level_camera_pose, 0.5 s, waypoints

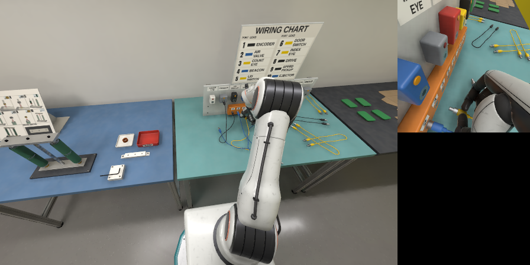R 330 710 755, -29 90 33, 95 30 2, 0, tips 25 51 155, 26 79 157, 9 64 89, -14 61 80, -31 59 72. Base. Head -8 49. Camera 1594, 0 75 66, 100 0 0
R582677439471590533595530502000t500500500i500500500m500500500r500500500l500500500 B500500500 E500500

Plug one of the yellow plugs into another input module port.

R582678444471590534595530502000t500503499i500497499r499500499l501499501 B500499500 E501500
